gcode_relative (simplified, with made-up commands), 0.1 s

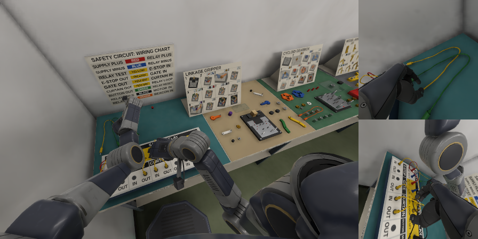R 335 13 177, 21 -4 -98, 36 93 4, 43, tips 15 18 125, 24 76 125, 7 76 125, -10 40 66, -21 39 60. L 593 233 46, 8 3 -100, 35 -94 0, 2, tips 16 -36 122, 16 -62 124, 6 -44 71, -10 -40 62, -21 -39 56. Base. Head -11 52. Camera 108 -15 708, 61 -12 -78, -19 -98 0

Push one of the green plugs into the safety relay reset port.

T2 G91 G1 X-0.4 Y-0.2 Z0.3 A0.0 B0.0 C0.0 S8.4
T2 M100 (index) 0.0 1.0 -0.3
